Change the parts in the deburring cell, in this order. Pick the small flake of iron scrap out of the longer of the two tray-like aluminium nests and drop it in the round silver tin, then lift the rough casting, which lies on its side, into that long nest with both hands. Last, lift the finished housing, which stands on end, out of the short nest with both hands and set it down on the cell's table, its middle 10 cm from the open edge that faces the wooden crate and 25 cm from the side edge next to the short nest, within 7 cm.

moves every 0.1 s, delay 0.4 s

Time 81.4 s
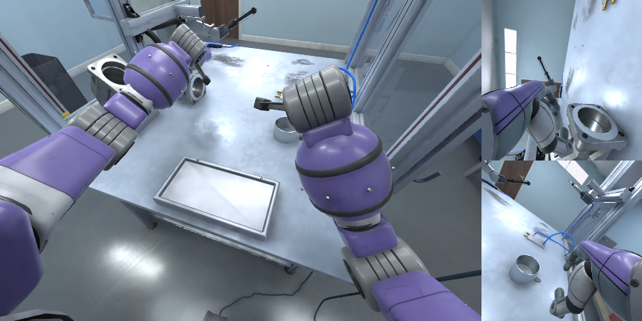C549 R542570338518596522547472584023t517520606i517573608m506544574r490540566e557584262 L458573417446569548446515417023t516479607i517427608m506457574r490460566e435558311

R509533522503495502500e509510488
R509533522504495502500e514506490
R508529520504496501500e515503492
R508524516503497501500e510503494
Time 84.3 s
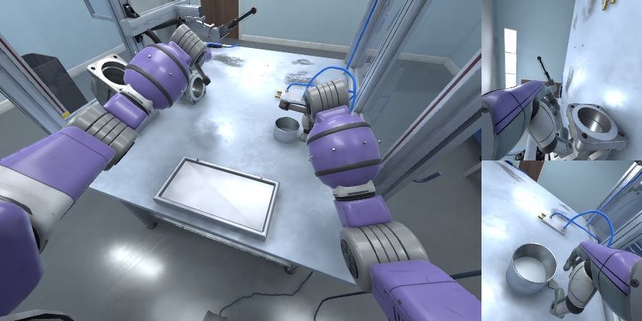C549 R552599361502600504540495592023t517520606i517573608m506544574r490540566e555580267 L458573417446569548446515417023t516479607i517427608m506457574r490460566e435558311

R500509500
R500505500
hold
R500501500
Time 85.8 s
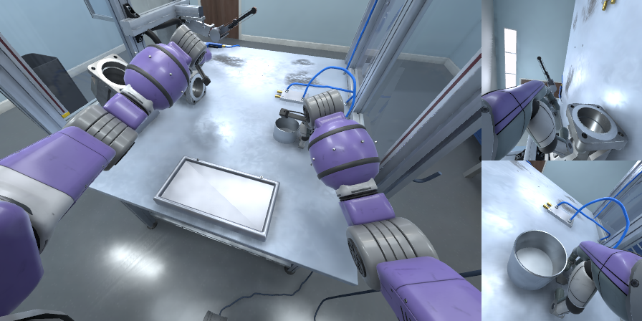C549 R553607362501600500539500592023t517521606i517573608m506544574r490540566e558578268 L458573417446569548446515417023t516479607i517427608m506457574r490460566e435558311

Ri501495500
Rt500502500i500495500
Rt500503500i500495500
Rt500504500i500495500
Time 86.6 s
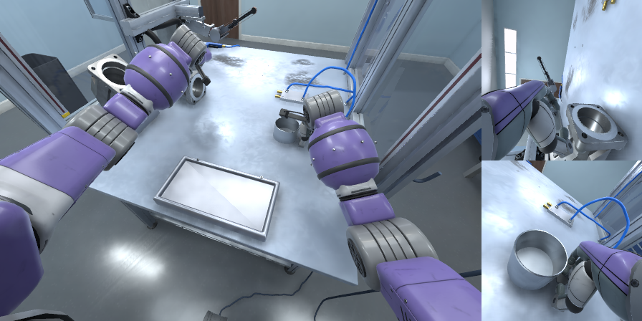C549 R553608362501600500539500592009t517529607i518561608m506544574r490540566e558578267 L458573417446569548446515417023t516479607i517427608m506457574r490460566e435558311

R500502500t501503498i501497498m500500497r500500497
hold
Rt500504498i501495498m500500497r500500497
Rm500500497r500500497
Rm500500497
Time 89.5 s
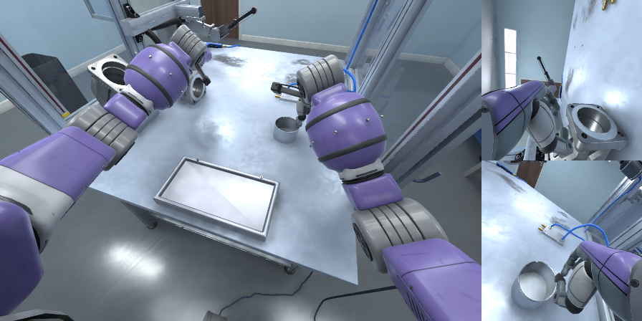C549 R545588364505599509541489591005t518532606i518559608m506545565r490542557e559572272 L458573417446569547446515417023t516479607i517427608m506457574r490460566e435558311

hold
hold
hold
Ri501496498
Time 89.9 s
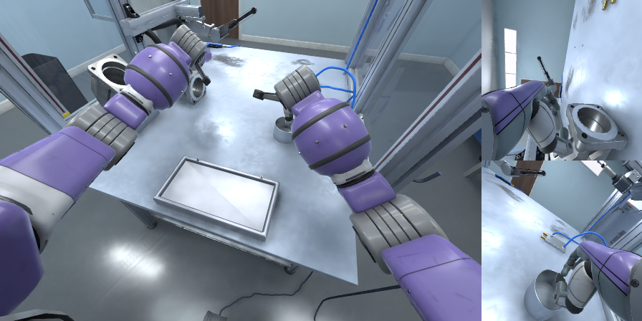C549 R539588366508598519541480589005t518532607i518559608m506545565r490542557e559571273 L458573417446569548446515417023t516479607i517427608m506457574r490460566e435558311

Rt500501499i500499499
Rt500499500i500501500
Rt500498500
Rt500497501i500502500
Rt500496500i499506500m500500502r500499502
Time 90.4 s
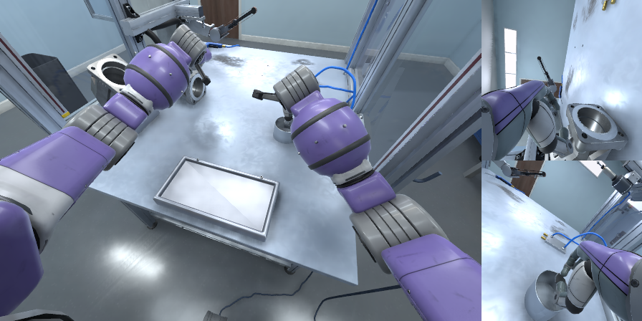C549 R539588367508598519541480589005t517532607i518559608m506545565r490542557e559571273 L458573417446569548446515417023t516479607i517427608m506457574r490460566e435558311

Rt499491501i498511500m500499505r500499505
Rt499492499i498510499m500499507r500498506
Rt499496499i499507499m500500506r500499506
Rt500499499m500500504
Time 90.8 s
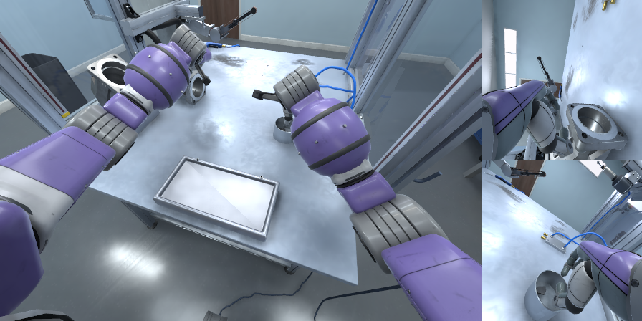C549 R539588367508598519541480589009t517529607i518561608m506545565r490542557e559571273 L458573417446569548446515417023t516479607i517427608m506457574r490460566e435558311

Rm500500503r500500503
hold
hold
R497498497501500500500
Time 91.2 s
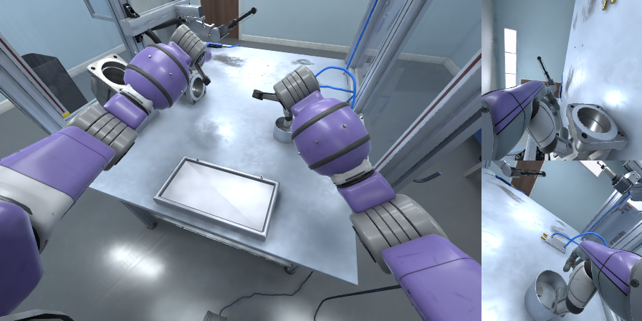C549 R539588367508598519541480589021t516522606i517571607m506544572r490540564e559571273 L458573417446569548446515417023t516479607i517427608m506457574r490460566e435558311

R494494492503500500500
R491491485507499500500
R489488477510498500500
R489487467514498500500
R490486461516497499500
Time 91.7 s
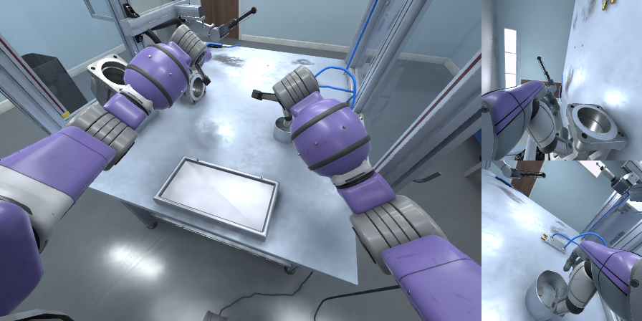C549 R537587365508598521541478588021t517522606i517572607m506544574r490540566e559572272 L458573417446569548446515417023t516479607i517427608m506457574r490460566e435558311

R492488457517497499500e520524466
R496490455518497500500e523522463
R503493454518497500500
R508496454518497500500
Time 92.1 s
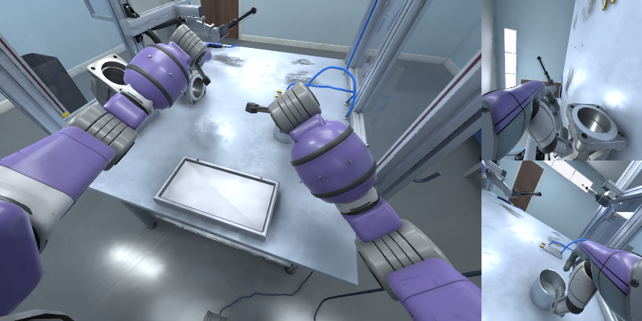C549 R533582355507593536539464585021t517522606i517572607m506544574r490540566e562579266 L458573417446569548446515417023t516479607i517427608m506457574r490460566e435558311

R512498455518497500500
R514500456518497500500e532508443
R514501461516497499500
R512501467514497499500
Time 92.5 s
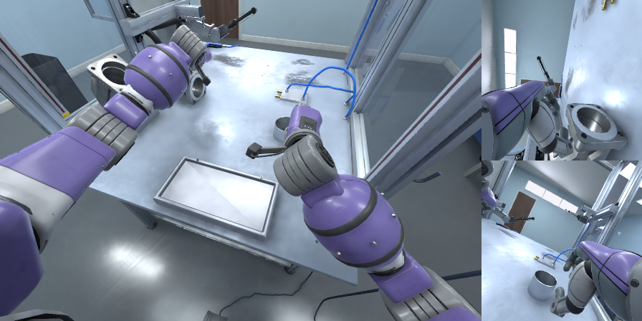C549 R533577337506580560535442574021t517522606i517572607m506544574r490540566e571589250 L458573417446569547446515417023t516479607i517427608m506457574r490460566e435558311

R509501477510498500500
R506501485507499500500
R503500494
hold
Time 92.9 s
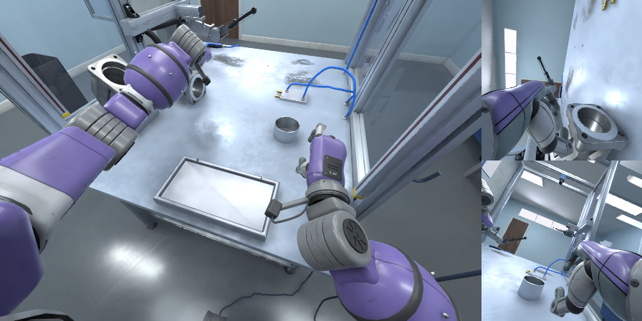C549 R538577320503563578532426559021t517522606i517572607m506544574r490540566e583593227 L458573417446569548446515417023t516479607i517427608m506457574r490460566e435558311

R500501500
hold
hold
Lt500504505i499493504m500499505r500500501
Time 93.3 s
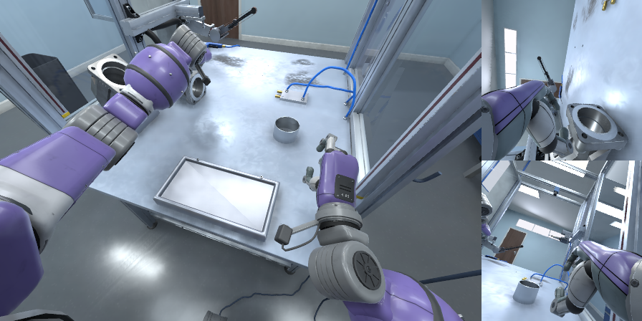C549 R540576315502556583531421553021t517522606i517572607m506544574r490540566e588592216 L458573417446569548446515417023t516479607i517427608m506457574r490460566e435558311

Lt501518513i499475507m499488524r499498515
Lt501536512i502456503m497454540r497475542
Lt499548499i504457497m498423530r495432545
Lt496540488i505471493m499425509r498415523
Li504484493r500434498
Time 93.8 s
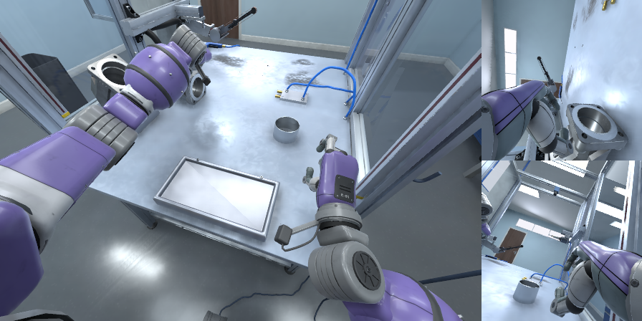C549 R540576315502556583531421553021t517522606i517572607m506544574r490540566e588592216 L458573417446569548446515417027t516482609i516423610m506456577r490460567e435558311

Lt499508492i502493497r502474492
Lt501502497r501490494
Lr500495497
Rt500496505i499507504m500501505r500500501
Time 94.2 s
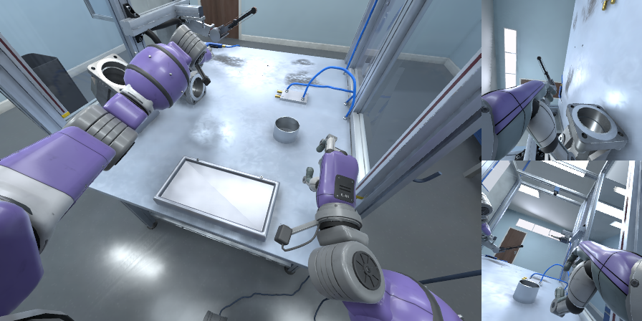C549 R540576315502556583531421553021t517522606i517572607m506544574r490540566e588592216 L458573417446569547446515417096t515532612i520376609m504379612r486388614e435558311

Rt501481513i499526507m499510521r499500513
Rt500463512i502544504m497544539r497525542
Rt498450498i504544498m498577531r497562547
Rt495460489i502532492m500575512r498589523
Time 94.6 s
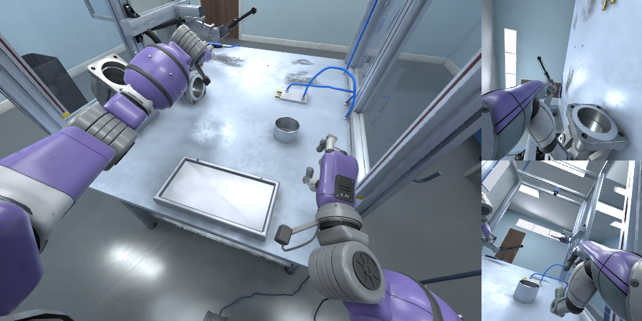C549 R540576315502556583531421553021t517522607i517572607m506544574r490540566e588592216 L458573417446569548446515417096t515536607i521370607m504370608r488370605e435558311

Rt498477487i503516493m499548494
Rt500493493m500518493
Rt501498497r500510494
Rm500502499 L500501500
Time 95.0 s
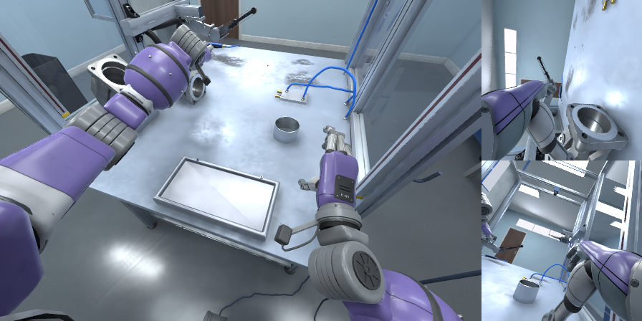C549 R540576315502556583531421553096t516478618i518619612m504598617r487577615e588592216 L458573417446569548446515417096t515536606i521370607m504370608r487369604e435558311

L498504502
L495509503
L492517506501500499500
L490523508
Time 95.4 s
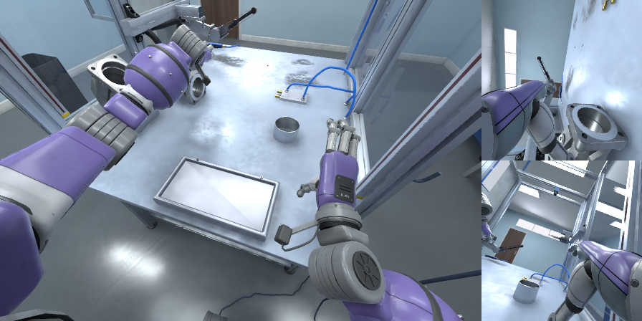C549 R540576315502556583531421553096t515464607i521630607m504630608r487630605e588592216 L458573417446569548446515417096t515536606i521370607m504370608r487369604e435558311

L489525509
L490522509
L491519508
L492516507
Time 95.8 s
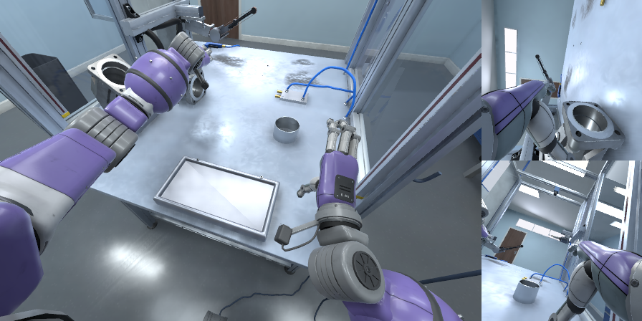C549 R540576315502556583531421553096t515464607i521630607m504630608r487631605e588592216 L455578419446569548447516417096t515536606i521370607m504370608r487369604e435559311

L495511505
L496508503
Li500503503m500502503r500503502
Li500505504m500504504r500505504
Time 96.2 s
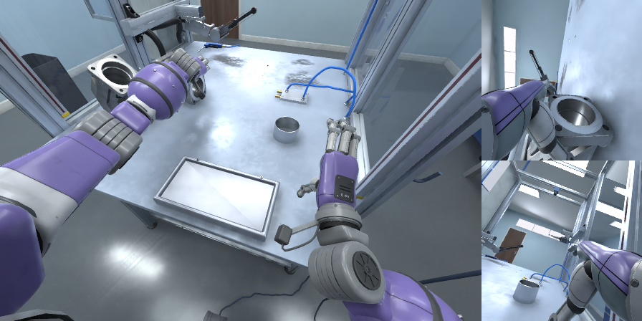C549 R540576315502556583531421553096t515464607i521630607m504630608r487631605e588592216 L451587423446569548447516417096t515536606i521370607m504370608r487369604e437560311

Li500506505m500505504
Li500506504m500506504r500504504
Li500505504m500505504r500504504
Li500499500m500504504r500504504
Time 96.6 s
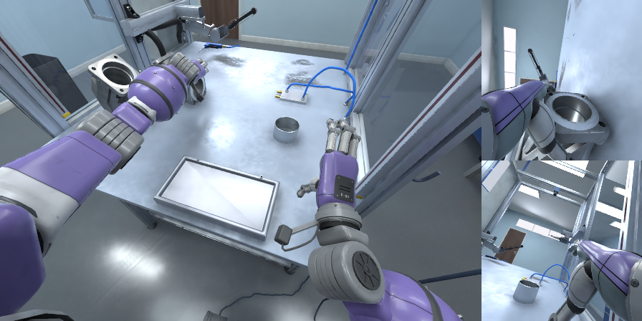C549 R540576315502556583531421553096t515464607i521630607m504630608r487631605e588592216 L450589424446569548446516417096t514536606i521372609m504371609r487371605e438560311

Li500499499m500504504r500505504
Lm500505504r500505504
Lm500506504r500506504
Lm500506504r500505504
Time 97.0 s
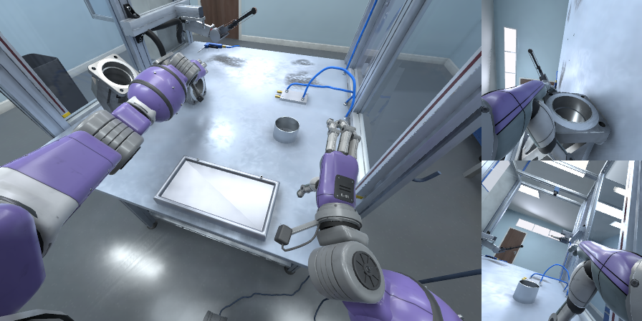C549 R540576315502556583531421553096t515464607i521630607m504630608r487631605e588592216 L450589424447569549446517417096t514536606i521376612m504378615r487376611e437560311

Lm500506503r500506503
Lm500500499r500501501
L502500500m500499499r500499499
L504497498t500500499r500497498
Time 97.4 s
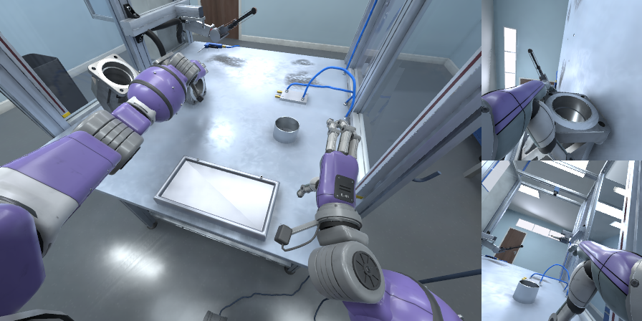C549 R540576315502556583531421553096t515464607i521630607m504630608r487631605e588592216 L450589424447569549446516417096t514536606i521375611m504384620r488383616e437560311

L509491494500500501500t500500499i500499499m500499499r500497498
L514486490499501504500t501500500i500502502m500501500r500494496
L514489488496503509500t501496504m500503501r500498499
L513494488493506514500t501488509i499508504m500507502r500503502
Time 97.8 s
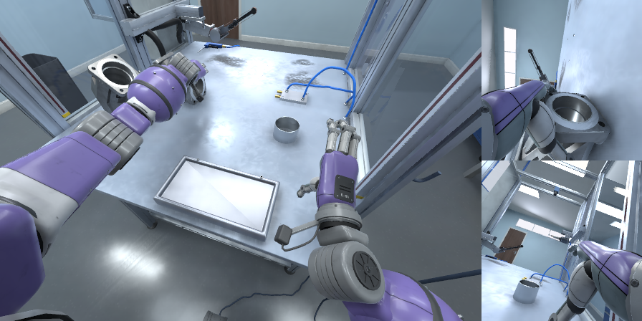C549 R540576315502556583531421553096t515464607i521630607m504630608r487631605e588592216 L450589423447569548446516417096t514536606i521375611m504383619r488385617e437560311

L512499488491509519500t501480513i499513506m501511503
R500500500 L510501488490511522500t500481511i499513505m501510503r500505503
L508503489489511524500t500481509i500512505m500508503r500503502
L506503491489511525500t499512494i501493498m500496501
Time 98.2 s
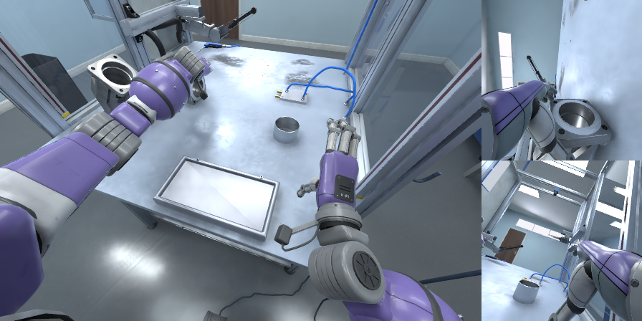C549 R540576315502556583531421553096t515464607i521630607m504630608r487631605e588592216 L455584419442566548442508419096t515535608i521377613m503382619r487380614e436561310

L502503492489511525500t500510496i501495501m500499503r500507504
L497503493489511524500t500505499i500501504m500505502r500512504
L494502494489511524500t500493504i500509507m500512502r500513503
L494502495489510522500i500513506m500512500r500511501
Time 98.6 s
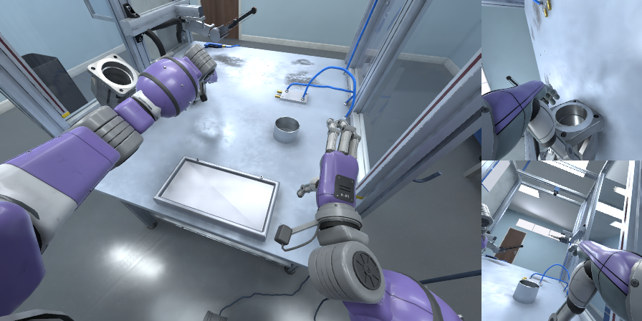C549 R540576315502556583531421553096t515464607i521630607m504630608r487631605e588592216 L459585414430551549433476430096t515512621i520392619m504395623r488386618e437558311

L495502497492508518500t500493504i500515504m500512500r500511500
L497502498495505512500t500490504i500513502m500505500r500510500
L498501499497502506500t500489503i500508499m500505500r500505500
Lt500489502m500503500r500503500
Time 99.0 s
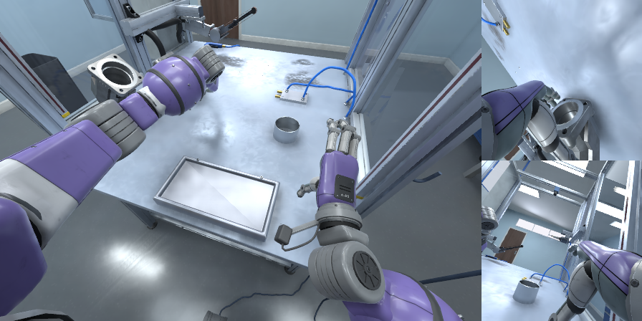C549 R540576315502556583531421553096t515464607i521630607m504630608r487631605e588592216 L457585411423533555438442448096t515518620i521390623m504400625r488399622e439556313

Lt500490501i500499499
Lt500494500i500502500
Lt500495500i500503500
Lt500496500
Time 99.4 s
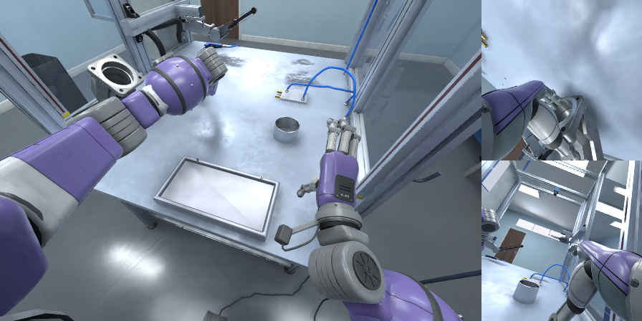C549 R540576315502556583531421553096t515464607i521630607m504630608r487631605e588592216 L456585411422525558444429456084t515507624i521408626m504408625r488409622e440555313

Lt500495500i500502500m500502500
L498500501t500498500m500501500
L495500502t500494500i500504500m500502500
L491500504t499500500i500499500m500499500
L488501506t500501500i500499500
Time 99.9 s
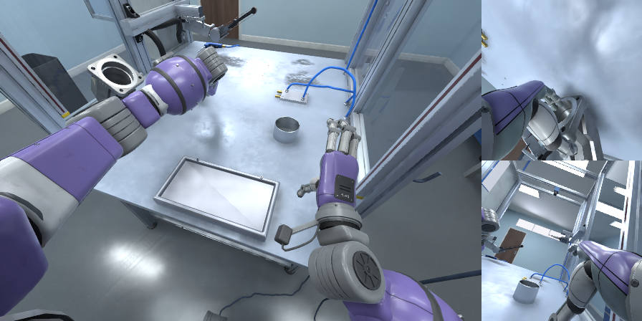C549 R540576315502556583531421553096t515464607i521630607m504630608r487631605e588592216 L456585411422525558444430456072t515498624i521411625m504410625r488410622e440555313

L486501507t500502500
L485501507
L487501506
L491501504
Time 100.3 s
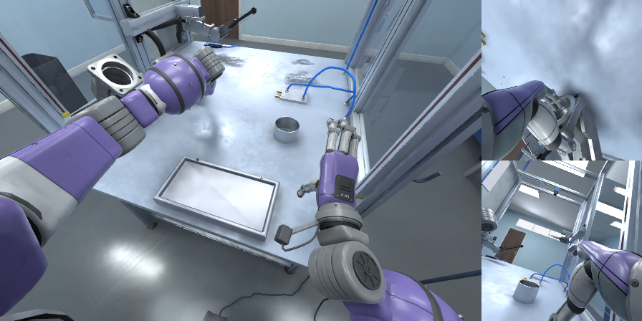C549 R540576315502556583531421553096t515464607i521630607m504630608r487631605e588592216 L453585412422525558444430456067t515494624i521412625m504412625r488410622e440554313

L495500503
L498500501
hold
Lm500501500
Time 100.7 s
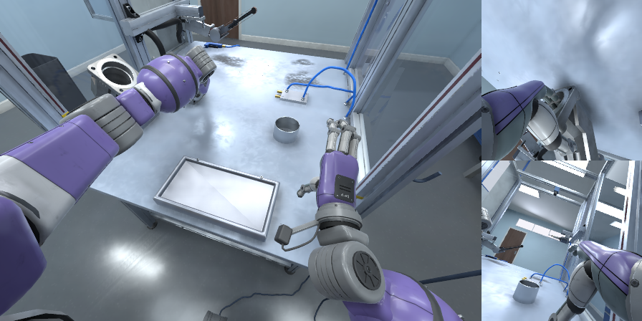C549 R540576315502556583531421553096t515464607i521630607m504630608r487631605e588592216 L448586415422525558444430456069t515495624i521411625m504411625r488410622e439553314

Lt500495500i500505500m500505500r500505500
hold
Li500505500m500505500r500505500
Lt500496500i500505500m500505500r500505500
Lt500496500i500505500m500505500r500505500
Lt500496500i500505500m500505500r500505500
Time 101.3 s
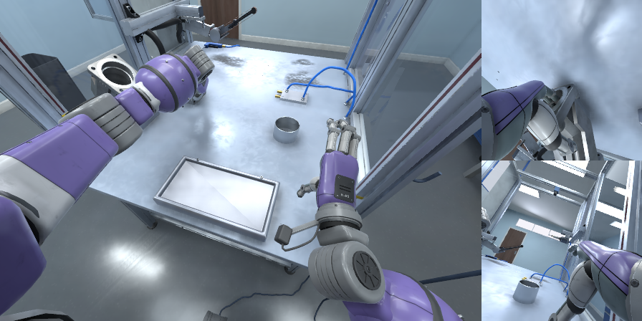C549 R540576315502556583531421553096t515464607i521630607m504630608r487631605e588592216 L447586415422525558444430456068t515495624i521412625m504412625r488411622e438553314

Lt500496500i500505500m500505500r500505500
Lt500496500i500505500m500505500r500505500
Lt500496500i500505500m500505500r500505500
Lt500496500i500505500m500505500r500505500
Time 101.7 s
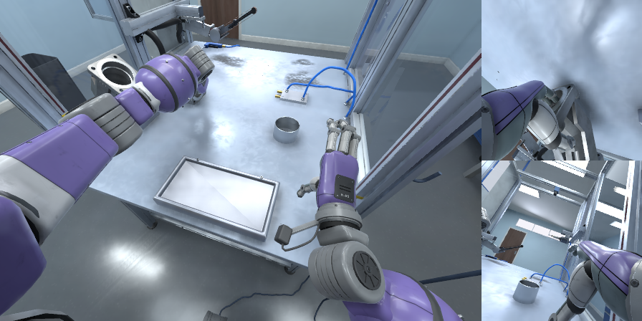C549 R540576315502556583531421553096t515464607i521630607m504630608r487631605e588592216 L447586415422525558444430456053t515488624i521420625m504419625r488418622e438553314

Lt500496500i500505500m500505500r500505500
Lt500496500i500505500m500505500r500505500
Lt500495500i500505500m500505500r500505500
Lt500495500i500505500m500505500r500505500
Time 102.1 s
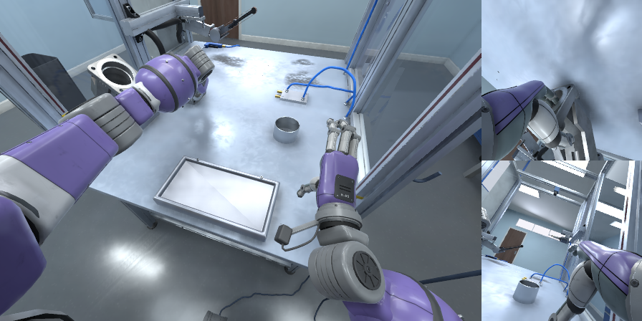C549 R540576315502556583531421553096t515464607i521630607m504630608r487631605e588592216 L447586415422525558444430456043t515484624i521426625m504426625r488424622e438553314

Lt500495500i500505500m500505500r500505500
Lt500495500i500505500m500505500r500505500
Lt500495500i500501500m500505500r500505500
Lt500495500m500505500r500501500
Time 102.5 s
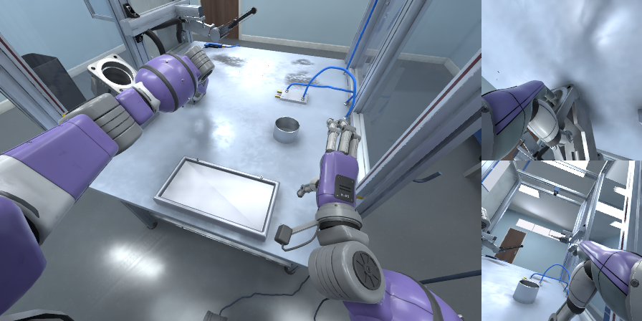C549 R540576315502556583531421553096t515464607i521630607m504630608r487631605e588592216 L447586415422525558444430456032t515479625i521432625m504432625r488431622e438553314

Lt500499500m500505500
Lt500490498i500507499m500502499r500503499
Lt502476492i500516495m500506496r500505498
Lt504463484i499522491m500510494r500506498
Lt503463483i499523491m500511495r500506498
